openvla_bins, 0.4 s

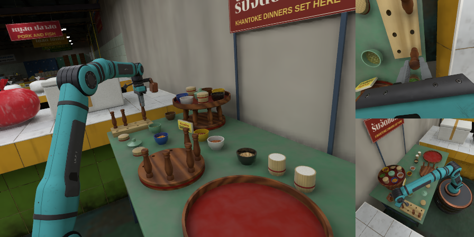R -236 -95 1403, 13 94 32, -48 -22 85, 25. Base. Camera 465, -13 -94 -31

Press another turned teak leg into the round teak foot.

130 111 79 128 128 128 0 128 128 128
